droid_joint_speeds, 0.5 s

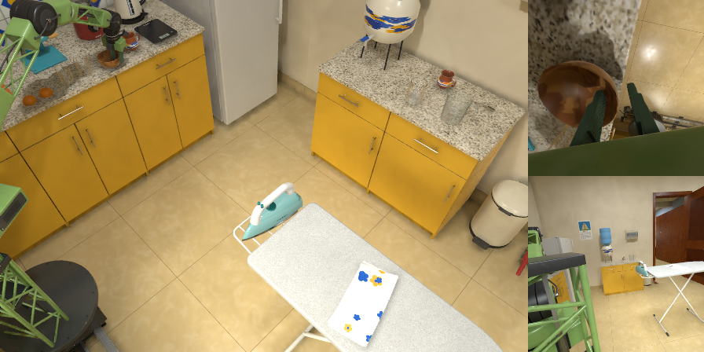R joints 4 61 64 7 55 -1, 1092 -46 941, 1 10 -100, -11 -99 -10, 36. Torso joints 737. Base. Camera -522 -1256 2231, 62 16 -77, 25 -97 0

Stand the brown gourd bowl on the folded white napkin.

[0.00, 0.02, -0.01, 0.00, -0.01, 0.00, 0.65, 0.000, 0.000, 0.000, 0.000]
